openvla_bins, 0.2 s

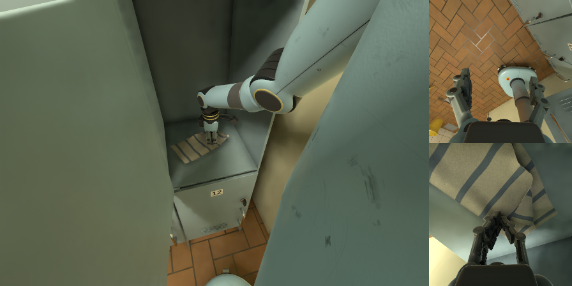R -7 -2 775, 5 69 73, 9 -73 68, 0. L -493 313 200, 0 71 70, 50 -61 62, 104. Camera 1261, 0 -71 -70

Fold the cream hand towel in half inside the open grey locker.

128 131 131 128 128 128 0 128 128 128 128 128 128 255
